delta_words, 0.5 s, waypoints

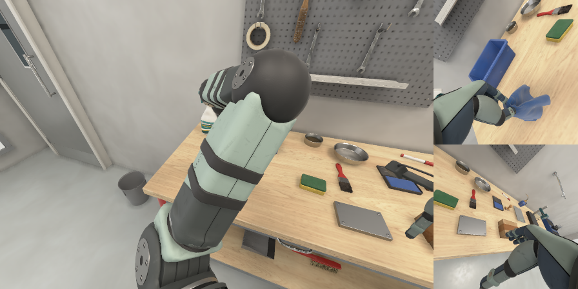R 405 317 168, 0 100 0, 90 0 43, 81, tips 13 -10 103, 18 89 104, 3 90 105, -11 90 102. L 57 384 492, -10 98 -19, -47 -21 -86, 0, tips 13 -33 103, 14 -46 104, 5 -38 52, -8 -36 47. Camera 583, 0 60 80, 100 0 0

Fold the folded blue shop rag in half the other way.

R left 1 L right 30 up 7 near 36 tipnear 5 ccw 20t501491497i501510496m500500500r500501500
